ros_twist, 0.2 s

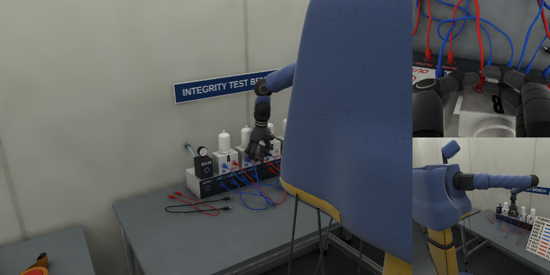R 779 -344 143, 11 0 -99, 4 100 1, 4, tips 0 -14 159, 15 11 159, -15 13 161. Base. Camera -361 719 799, 79 -52 -32, -57 -82 -6

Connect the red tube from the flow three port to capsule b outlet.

twist: {linear: {x: -0.018, y: 0.001, z: -0.003}, angular: {x: 0.00, y: 0.00, z: 0.00}}
gripper: {position: 0.000}
thumb: {thumb_x: 0.000, thumb_y: 0.000, thumb_z: 0.000}
index: {index_x: 0.000, index_y: 0.000, index_z: 0.000}
middle: {middle_x: 0.000, middle_y: 0.000, middle_z: 0.000}
cmd_vel: {linear: {x: 0.002, y: -0.001}, angular: {z: 0.00}}
